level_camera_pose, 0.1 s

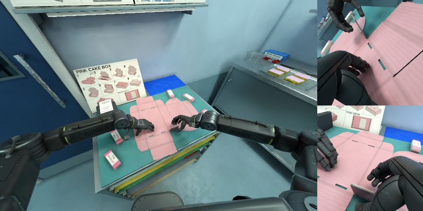R 98 525 334, -50 85 -18, -34 0 94, 42, tips 13 15 105, 17 72 105, 3 68 105, -10 68 102, -23 66 92. L -81 566 325, 0 100 8, -95 3 -32, 81, tips 13 11 103, 17 -90 104, 4 -90 105, -11 -90 102, -24 -88 86. Base. Head -5 46. Camera 1451, 0 72 69, 100 0 0
R525631333450585482466500594042t500500500i500500500m500500500r500500500l500500500 L480642331500600508405503468081t500500500i500500500m500500500r500500500l500500500 B500500500 E500500

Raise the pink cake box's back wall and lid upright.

R524631335450585482466500594036t500503500i500496500m500495500r500495500l500495500 L479645331497600506405499468081t501497501m501500502 E499500
